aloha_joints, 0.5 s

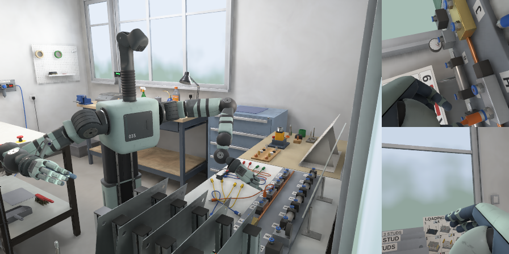R joints 144 123 60 120 35 -11 -52, 447 -390 322, 56 72 -41, 81 -37 45, 81, tips 13 -10 103, 18 89 104, 3 90 105, -11 90 102. L joints 102 49 50 111 31 62 -90, 568 310 102, 38 66 -64, -90 43 -9, 11, tips 12 -24 104, 13 -58 105, 6 -37 55, -9 -36 49. Torso joints 789. Base. Camera 1183 -559 632, -75 61 -25, 64 77 -1
[1.787, 0.850, 0.868, 1.929, 0.541, 1.083, -1.564, 0.13, 0.012, -0.024, 0.104, 0.013, -0.058, 0.105, 0.006, -0.037, 0.055, -0.009, -0.036, 0.049, 2.517, 2.149, 1.045, 2.094, 0.616, -0.198, -0.910, 1.00, 0.013, -0.010, 0.103, 0.018, 0.089, 0.104, 0.003, 0.090, 0.105, -0.011, 0.090, 0.102, 0.789, 0.000, 0.000, 0.000]

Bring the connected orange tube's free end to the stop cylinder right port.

[1.950, 1.008, 1.037, 1.975, 0.796, 0.605, -1.429, 0.20, 0.013, -0.019, 0.104, 0.013, -0.060, 0.105, 0.006, -0.036, 0.062, -0.009, -0.035, 0.054, 2.518, 2.149, 1.043, 2.093, 0.615, -0.198, -0.910, 1.00, 0.013, -0.010, 0.103, 0.018, 0.089, 0.104, 0.003, 0.090, 0.105, -0.011, 0.090, 0.102, 0.790, 0.000, 0.000, 0.000]
